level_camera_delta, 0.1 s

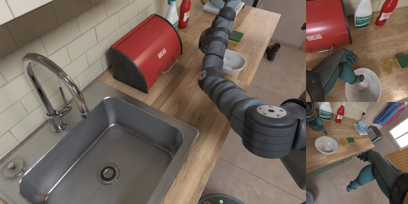R 561 390 649, -1 100 -1, -6 1 100, 96, tips 15 -12 123, 21 106 124, 4 106 125, -13 107 122, -28 104 102. L 291 553 828, 55 79 27, 80 -41 -43, 52, tips 15 -13 124, 21 -80 126, 4 -80 125, -12 -81 122, -27 -83 109. Camera 1582, 2 76 66, 100 -2 0

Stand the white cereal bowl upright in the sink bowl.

R500500500 L500501500500500500499t500499500i500500500m500500500r500501500l500501500
